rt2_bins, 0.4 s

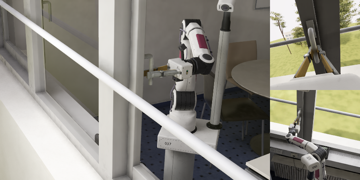R 575 -77 1381, 71 -71 0, -71 -71 1, 16. Camera 2099 256 1948, -90 -23 -38, -26 97 3

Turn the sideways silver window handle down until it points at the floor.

0 125 130 128 129 129 129 155
